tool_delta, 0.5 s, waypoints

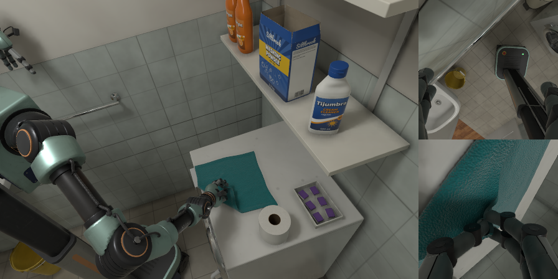R -77 898 551, 34 64 69, -31 -62 72, 0, tips 0 -6 146, 12 5 147, -12 5 147. L -835 407 882, 0 100 0, 88 0 -48, 126, tips 0 75 145, 12 -74 147, -12 -74 147. Camera 954, -11 73 68, 99 16 0

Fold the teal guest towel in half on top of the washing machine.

R493518514510502486500t500528483i500478488m500478488 L500500500
